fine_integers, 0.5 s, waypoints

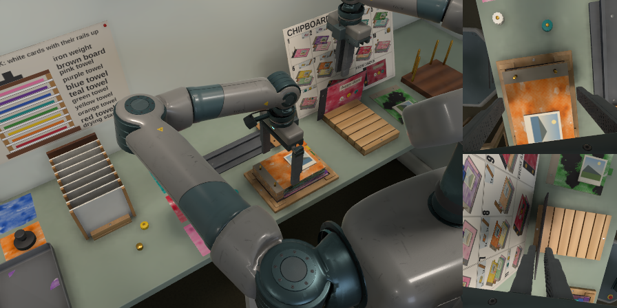R 724 -237 179, 0 0 -100, -98 -19 0, 16. L 527 52 80, 0 0 -100, 98 20 0, 128. Camera -182 380 966, 66 -18 -73, -33 -94 -7
72352,-23711,17858,-24253,19938,62,1612,52684,5215,8047,19909,24299,1,12800

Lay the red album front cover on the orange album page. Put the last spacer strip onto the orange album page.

72348,-23739,17860,-24253,19939,58,1612,67664,1927,6470,19901,24308,1,12800
